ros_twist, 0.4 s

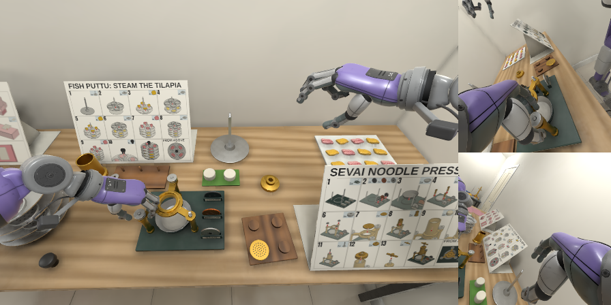R 449 -183 362, 32 39 -86, 56 66 50, 60, tips 15 10 124, 24 85 125, 7 85 125, -10 40 66. L 333 232 121, -1 2 -100, -28 96 2, 38, tips 15 -20 124, 24 -73 125, 6 -73 125, -10 -40 66. Base. Head 0 48. Camera 97 0 621, 67 0 -74, 0 -100 0

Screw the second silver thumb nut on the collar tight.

right_twist: {linear: {x: 0.000, y: 0.000, z: 0.000}, angular: {x: 0.00, y: 0.00, z: 0.00}}
right_gripper: {position: 0.059}
right_thumb: {thumb_x: 0.000, thumb_y: 0.000, thumb_z: 0.000}
right_index: {index_x: 0.000, index_y: 0.000, index_z: 0.000}
right_middle: {middle_x: 0.000, middle_y: 0.000, middle_z: 0.000}
right_ring: {ring_x: 0.000, ring_y: 0.000, ring_z: 0.000}
left_twist: {linear: {x: -0.002, y: -0.002, z: 0.000}, angular: {x: 0.01, y: 0.00, z: 1.37}}
left_gripper: {position: 0.038}
left_thumb: {thumb_x: 0.000, thumb_y: 0.000, thumb_z: 0.000}
left_index: {index_x: 0.000, index_y: 0.000, index_z: 0.000}
left_middle: {middle_x: 0.000, middle_y: 0.000, middle_z: 0.000}
left_ring: {ring_x: 0.000, ring_y: 0.000, ring_z: 0.000}
cmd_vel: {linear: {x: 0.000, y: 0.000}, angular: {z: 0.000}}
head: {pan: 0.00, tilt: 0.00}
